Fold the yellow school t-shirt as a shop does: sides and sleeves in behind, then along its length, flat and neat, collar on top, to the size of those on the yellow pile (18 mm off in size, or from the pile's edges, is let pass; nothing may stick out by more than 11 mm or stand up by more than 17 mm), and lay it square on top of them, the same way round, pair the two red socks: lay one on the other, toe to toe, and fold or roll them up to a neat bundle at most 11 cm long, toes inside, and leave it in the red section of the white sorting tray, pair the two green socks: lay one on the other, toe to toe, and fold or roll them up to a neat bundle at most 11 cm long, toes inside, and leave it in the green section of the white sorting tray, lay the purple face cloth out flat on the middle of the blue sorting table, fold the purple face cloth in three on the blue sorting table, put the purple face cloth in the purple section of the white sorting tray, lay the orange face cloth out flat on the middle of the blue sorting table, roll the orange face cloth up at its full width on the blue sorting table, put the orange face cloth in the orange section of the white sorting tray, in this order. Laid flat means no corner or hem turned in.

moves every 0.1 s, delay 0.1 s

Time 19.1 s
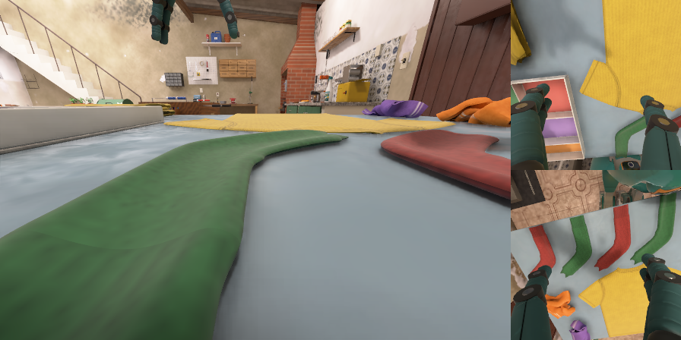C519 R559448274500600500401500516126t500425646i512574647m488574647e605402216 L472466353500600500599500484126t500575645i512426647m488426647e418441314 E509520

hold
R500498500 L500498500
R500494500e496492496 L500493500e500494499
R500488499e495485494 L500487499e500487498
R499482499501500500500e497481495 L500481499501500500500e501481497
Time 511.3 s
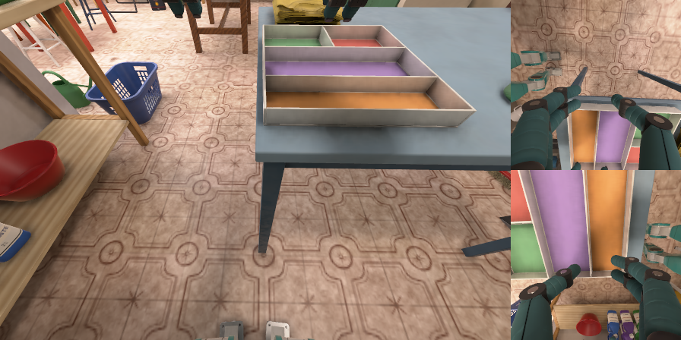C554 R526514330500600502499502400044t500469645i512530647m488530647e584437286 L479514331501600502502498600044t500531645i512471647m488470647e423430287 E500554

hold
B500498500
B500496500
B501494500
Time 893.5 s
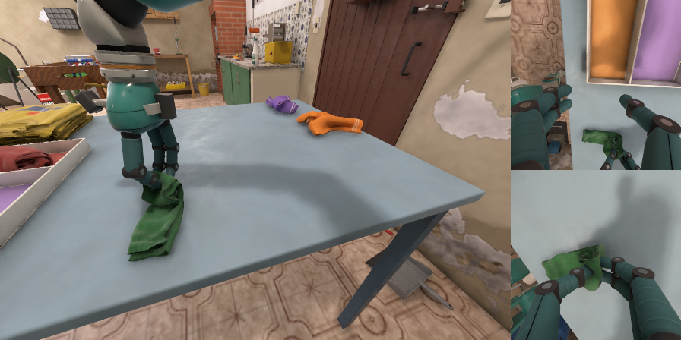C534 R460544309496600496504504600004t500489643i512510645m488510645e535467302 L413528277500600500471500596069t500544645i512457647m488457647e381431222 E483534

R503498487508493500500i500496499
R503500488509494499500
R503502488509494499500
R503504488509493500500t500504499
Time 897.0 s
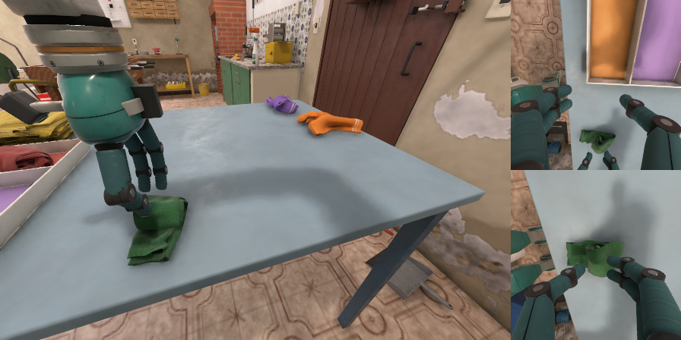C534 R463538298500600500478500598031t500476645i512524647m488524647e536461303 L413528277500600500471500596069t500544645i512457647m488457647e381431222 E483534

hold
hold
R499499504499501500500t500495500i500504500m500504500
R498498507497502499500
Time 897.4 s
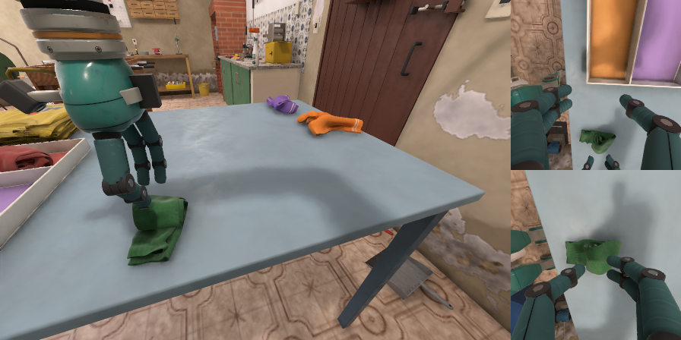C534 R463538298500600500479500598032t500475645i512524647m488524647e536461303 L413528277500600500471501596069t500544645i512457647m488457647e381431222 E483534

R498498510496503499500m500504500
R497498512495504499500
R497497514495504499500
R498496514494504499500
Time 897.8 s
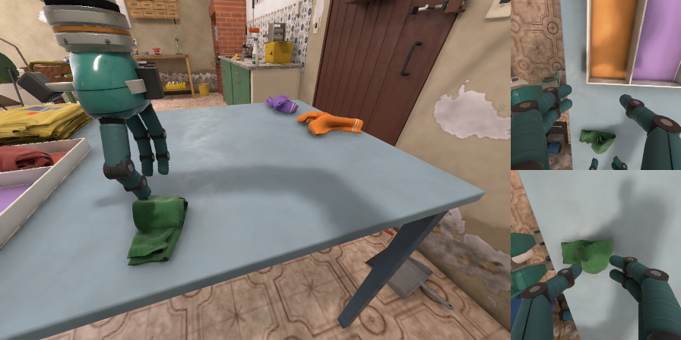C534 R462537303501600493484507598040t500471645i512528647m488528647e534462302 L413528277500600500471500596069t500544645i512457647m488457647e381431222 E483534

R499497513495503499500
R499498511496503499500
R498498508497502499500
R498499506498502500500
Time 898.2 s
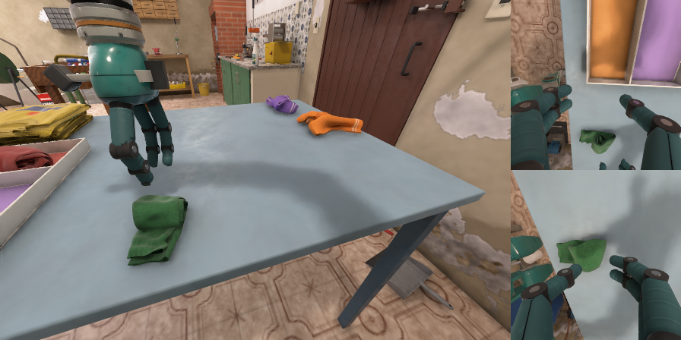C534 R462535308502599486488514598040t500471645i512528647m488528647e532464302 L413528277500600500471500596069t500544645i512457647m488457647e381431222 E483534

R499500503499501500500
hold
hold
hold
R500502500499501500500
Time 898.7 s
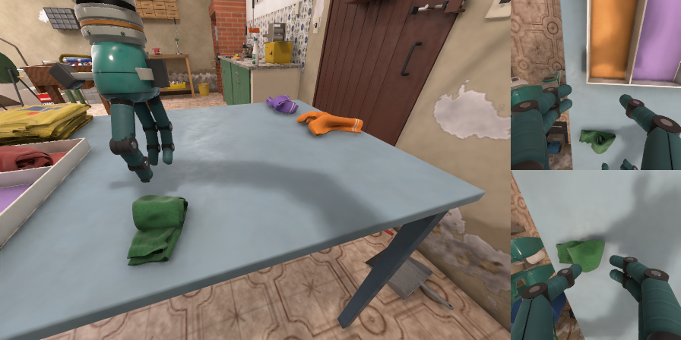C534 R461535308502599485489515598040t500471645i512528647m488528647e532464301 L413528277500600500471500596069t500544645i512457647m488457647e381431222 E483534

R501506500498503500500
R502510499497505500500
R503511499496506500500
R503512498495507500500
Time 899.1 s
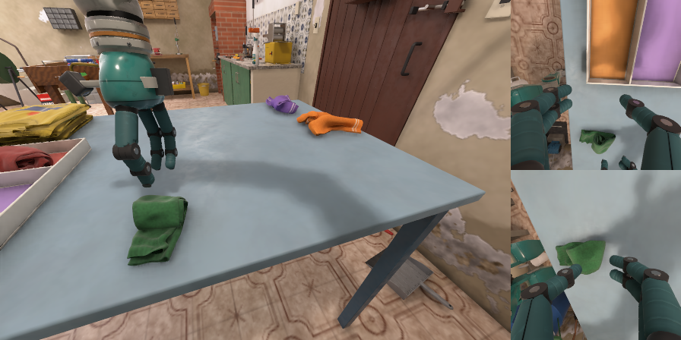C534 R462539308501598480495520598040t500471645i512528647m488528647e533467302 L413528277500600500471501596069t500544645i512457647m488457647e381431222 E483534

R502512498495507500500
R501513498496504500500
R500513498498502500500
R500513498
